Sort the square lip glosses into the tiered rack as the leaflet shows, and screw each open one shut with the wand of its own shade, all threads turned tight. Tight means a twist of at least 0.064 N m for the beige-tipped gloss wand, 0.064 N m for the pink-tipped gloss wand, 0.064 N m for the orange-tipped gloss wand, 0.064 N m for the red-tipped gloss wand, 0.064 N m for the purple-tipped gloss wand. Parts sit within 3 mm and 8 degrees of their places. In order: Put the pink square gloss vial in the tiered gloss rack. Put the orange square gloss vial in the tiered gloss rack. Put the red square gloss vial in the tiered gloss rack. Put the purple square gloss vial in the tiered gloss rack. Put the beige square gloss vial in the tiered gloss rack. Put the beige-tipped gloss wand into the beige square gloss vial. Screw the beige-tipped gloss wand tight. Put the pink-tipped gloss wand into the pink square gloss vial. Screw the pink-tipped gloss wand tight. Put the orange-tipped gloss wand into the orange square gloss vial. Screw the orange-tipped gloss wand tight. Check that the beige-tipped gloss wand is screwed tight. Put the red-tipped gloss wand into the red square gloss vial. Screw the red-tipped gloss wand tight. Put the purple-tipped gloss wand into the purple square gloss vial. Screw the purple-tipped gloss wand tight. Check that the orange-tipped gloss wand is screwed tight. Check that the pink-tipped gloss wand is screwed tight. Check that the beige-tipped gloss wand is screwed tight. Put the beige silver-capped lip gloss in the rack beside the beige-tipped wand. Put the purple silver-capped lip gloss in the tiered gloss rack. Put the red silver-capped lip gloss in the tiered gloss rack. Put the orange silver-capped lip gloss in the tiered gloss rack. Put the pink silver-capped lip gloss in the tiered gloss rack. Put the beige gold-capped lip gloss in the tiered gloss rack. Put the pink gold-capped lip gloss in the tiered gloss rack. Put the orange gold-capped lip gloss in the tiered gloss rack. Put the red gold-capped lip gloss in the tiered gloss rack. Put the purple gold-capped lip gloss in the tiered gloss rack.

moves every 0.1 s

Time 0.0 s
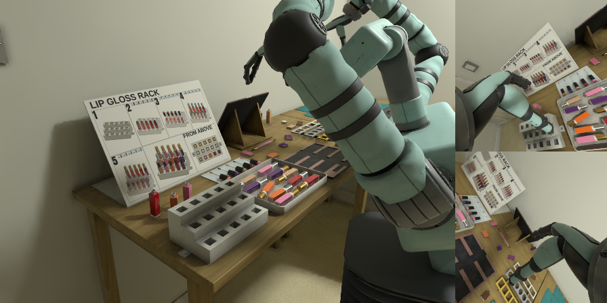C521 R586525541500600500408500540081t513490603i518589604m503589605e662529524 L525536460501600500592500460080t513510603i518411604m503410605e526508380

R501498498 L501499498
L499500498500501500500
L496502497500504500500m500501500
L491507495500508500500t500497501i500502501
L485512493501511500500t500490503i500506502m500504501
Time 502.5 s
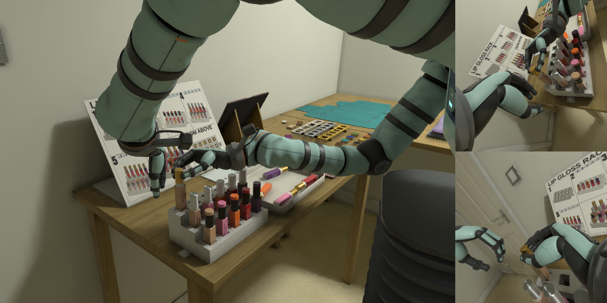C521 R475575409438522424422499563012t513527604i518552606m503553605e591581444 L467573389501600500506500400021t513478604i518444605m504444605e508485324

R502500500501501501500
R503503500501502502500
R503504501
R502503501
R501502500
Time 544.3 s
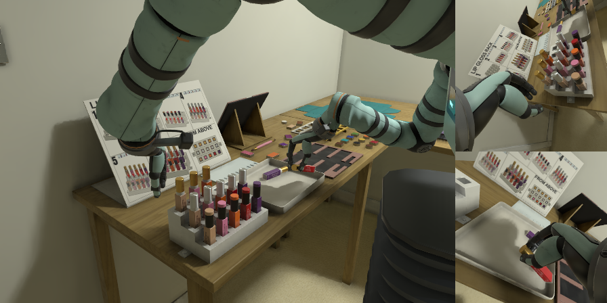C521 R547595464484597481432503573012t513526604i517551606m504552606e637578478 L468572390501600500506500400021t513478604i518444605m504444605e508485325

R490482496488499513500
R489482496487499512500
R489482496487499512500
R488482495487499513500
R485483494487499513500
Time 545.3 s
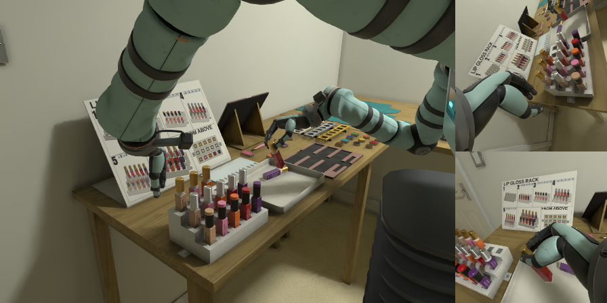C521 R528576457446559440428504569012t513527604i517551606m504552606e637580475 L467573389501600499506499400021t513478604i518444605m504444605e508485325

R480489492487499513500
R479491492487499513500
R479493493488499513500
R479493493488500513500
R480494493488500512500
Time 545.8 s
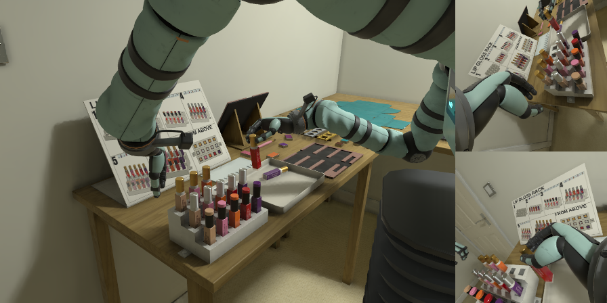C521 R515571453437528428425503567012t513527604i517551606m504552606e631584469 L467573389501600499506499400021t513478604i518444605m504444605e508485325

R484495494490500510500
R489496496493500507500
R494497497496500504500
hold
hold
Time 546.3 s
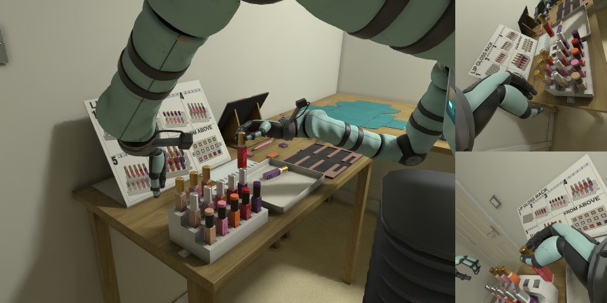C521 R509569451435513425425502566012t513527604i517551606m504552606e627585467 L467573389501600500506499400021t513478604i518444605m504444605e508485325

hold
R498498496
R495498491500499501500
R489499485500498502500
R484499479500498502500
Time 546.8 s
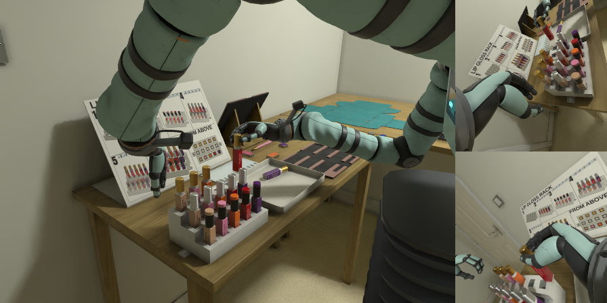C521 R505569446436511424424500565012t513527604i517551606m504552606e624585465 L467572389501600499506499400021t513478604i518444605m504444605e508485324

R481499475
R481499473
R482500474500500501500e480501483
R484501478e483498492
R491504487500500500500
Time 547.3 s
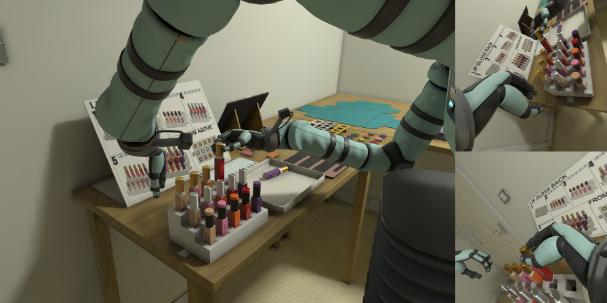C521 R495570433436510424423499564012t513527604i517551606m504552606e613587456 L467573389501600500506500400021t513478604i518444605m504444605e508485324

R499507496
R501505500
R501503501
hold
hold
hold
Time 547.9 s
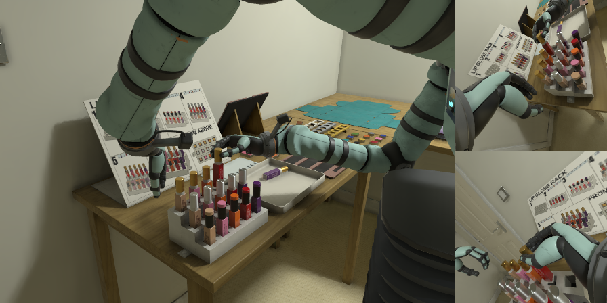C521 R495573432436510424423500564012t513527604i517551606m504552606e613587455 L467573389501600500506500400021t513478604i518444605m504444605e508485324

R502499500500502500500
R503499501500504500500
R503500500
Rt503518494i500487495m499494497
R501501500
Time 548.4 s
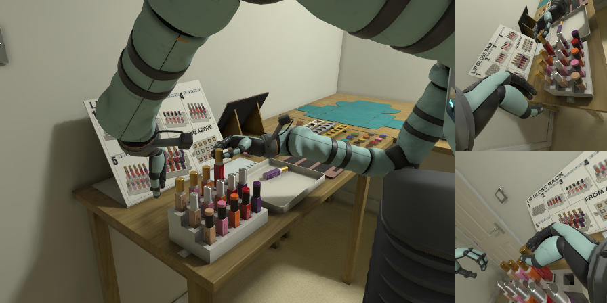C521 R495573432434511426426500567012t513527604i517551606m504552605e614588452 L467572389501600500506500400021t513478604i518444605m504444605e508485324

R500502501
R501503500
R501502500i500488495m500496498
R501501500
hold
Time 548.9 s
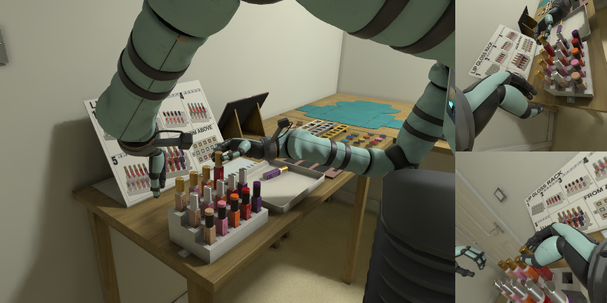C521 R495575433434510426426500567012t513526604i519551606m502552605e614588452 L467573389501600500506500400021t513478604i518444605m504444605e508485325

hold
hold
R501501499501501500500
R501505498502501500500
R501507499
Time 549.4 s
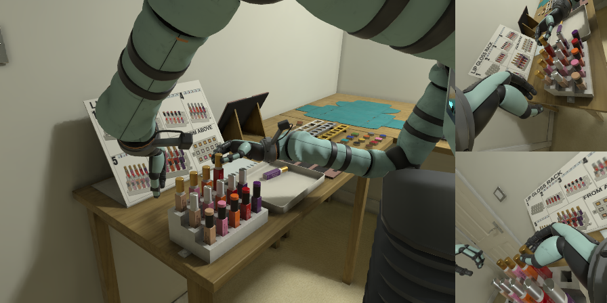C521 R495577432433512427426499567012t513526604i519551606m502552605e614588451 L467573389501600500506500400021t513478604i518444605m504444605e508485325

R502507500
R502504500
R501502500
hold
hold
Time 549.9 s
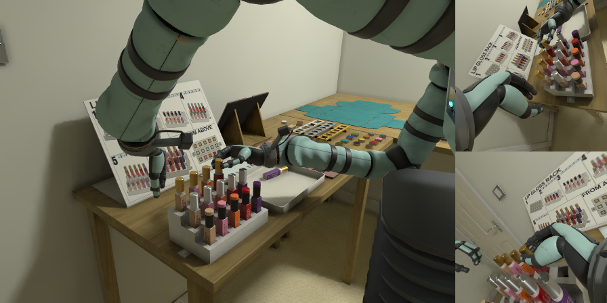C521 R495579432433512427426499567012t513526604i519551606m502552605e615588452 L467573389501600500506500400021t513478604i518444605m504444605e508485325

hold
Rt501509497i499494498m500497499
Rt501500500i500499500m500499500
Rt500499500i500501500m500501500
Rt500499500i500502500m500502500
Rt500499500i500502500m500503500
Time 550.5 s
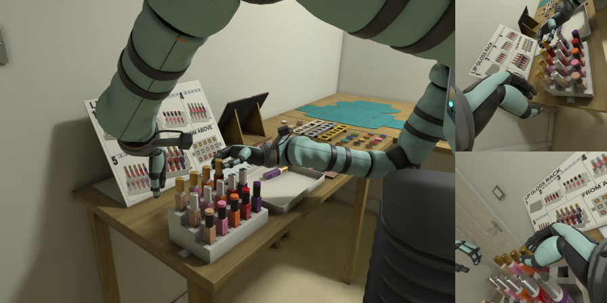C521 R495579432433512427426499567016t513524605i519552606m502553605e615588452 L467573389501600500506500400021t513478604i518444605m504444605e508485325

Rt500498500i500503500m500503500
Rt500496500i500506500m500504500
Ri499505500m501503500
hold
Rt499500500m501501500
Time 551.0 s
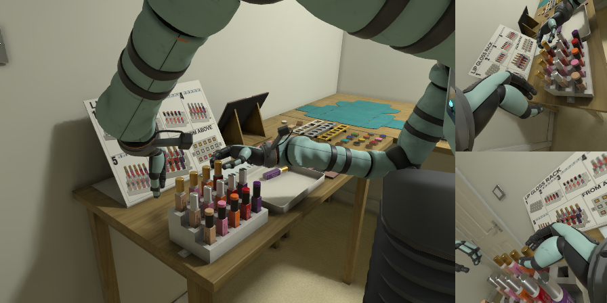C521 R495579432433512427426499567025t513521605i518559606m503558605e615588452 L467573389501600500506500400021t513478604i518444605m504444605e508485325

hold
Ri500499500
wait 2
R502496501
R503493503
R505489505
R508486507500500499500
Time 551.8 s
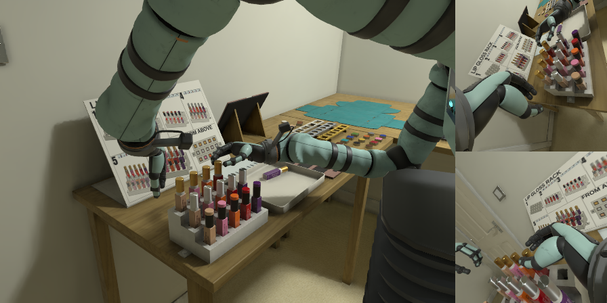C521 R496577433433512427426499567024t512521605i518558606m503558605e615588452 L467573389501600500506500400021t513478604i518444605m504444605e508485325

R514488514503501496500
R520491523507501493500
R525494529509501491500
R528496532510501489500
R529497532511501489500
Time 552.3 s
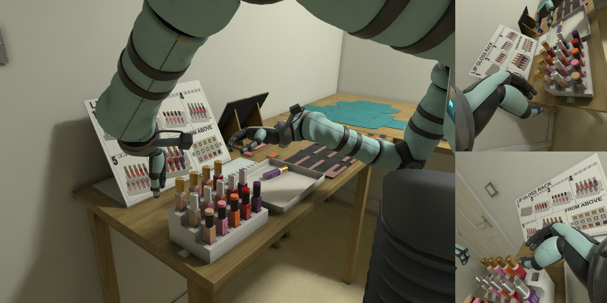C521 R507574446435531431428501569024t512521605i518558606m503558605e623587461 L467573389501600500506500400021t513478604i518444605m504444605e508485324

R528499532512501488500
R524504530512501487500
R521509528512502487500
R521511528512502487500
R521511527513501486500
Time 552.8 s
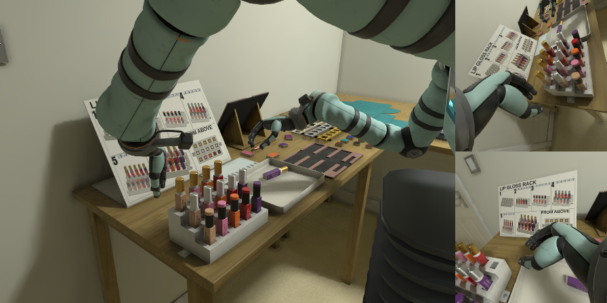C521 R521579464444560443430502572024t512521605i518558606m503558605e632581474 L467573389501600500506500400021t513478604i518444605m504444605e508485325

R520511527513501486500
R520511528512502487500
R520511528513502487500
R520512526513502486500
R519513525513502486500
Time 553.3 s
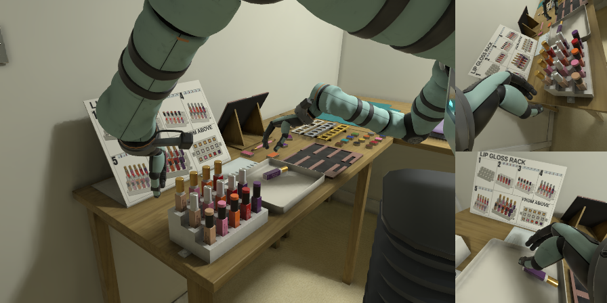C521 R533587480461584463433502574024t512521605i518558606m503558605e637573484 L468572390501600500506499400021t513478604i518444605m504444605e508485325

R517515523513501486500
R516517521512501486500
R516518520512502487500
R514518516511502488500
R512519513510501490500
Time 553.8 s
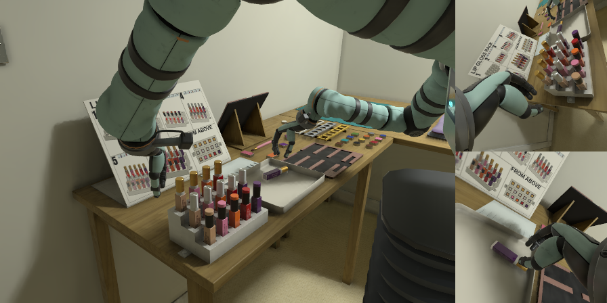C521 R542598493484597485436501577024t512521605i518558606m503558605e638570488 L468573390501600499506499400021t513478604i518444605m504444605e508485325

R507519507506501494500
R503517502
R501512499
R500507499
R500502499
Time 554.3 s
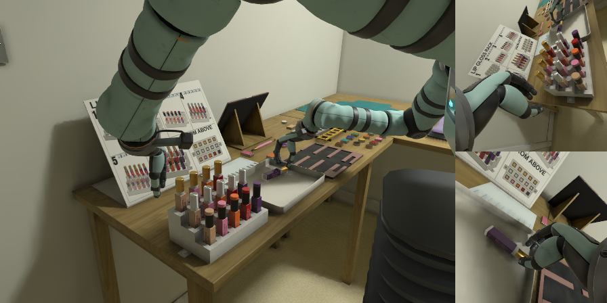C521 R544607495489599490436501577024t512521605i518558606m503558605e639571486 L468572390501600499506499400021t513478604i518444605m504444605e508485325

hold
hold
R500502499
R500505499500499501500
R500505499e500499501
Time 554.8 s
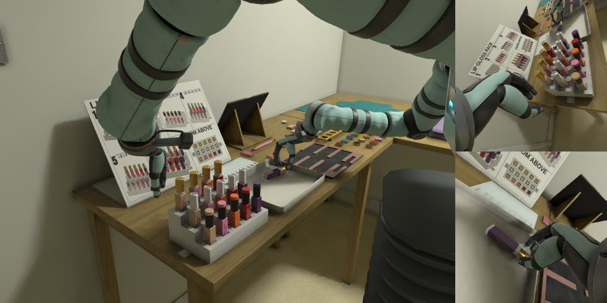C521 R543608495489599490436501577024t512521605i518558606m503558605e639572486 L467572390501600499506499400021t513478604i518444605m504444605e508485325

R501505499
R501505500
R501504500
hold
R501500499
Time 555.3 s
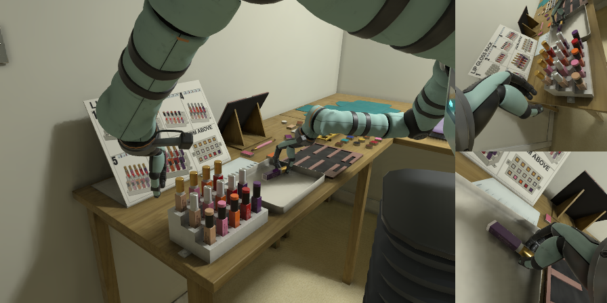C521 R543611495488599490436500577024t512521605i518558606m503558605e639572486 L468572390501600499506499400021t513478604i518444605m504444605e508485325

Rt500504500i500495500m500497500
Rt500506500i500493500m500495500
Rt500506500i500493499m500495500
Rt500506500i500492499m500495500
Rt500501499i500498499m500495500
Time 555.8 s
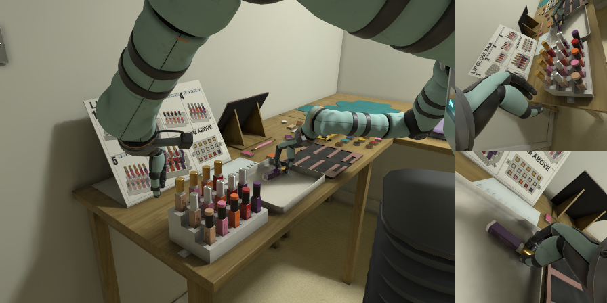C521 R544611495488599490436500577015t512525605i518552606m504553605e639572486 L467572390501600500506499400021t513478604i518444605m504444605e508485325

Rt500503499i500498499m500499500
Rt501511497i499494498m500499499
Rt502518495i499490497m500498498
Rt502521493i499487496m500495498
Rt502519493i499487495
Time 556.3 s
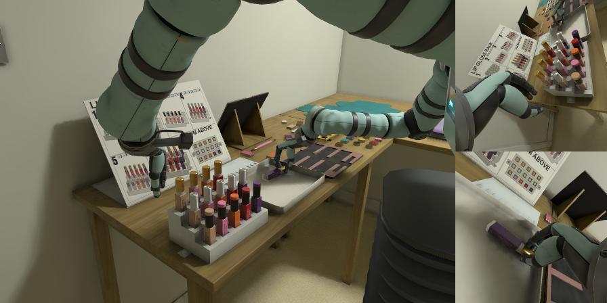C521 R544611495488599490436500577012t512527605i518551606m503552605e639572486 L468573390501600499506499400021t513478604i518444605m504444605e508485325

R500497500
R500495499
R501491499
R501488499
R500487499
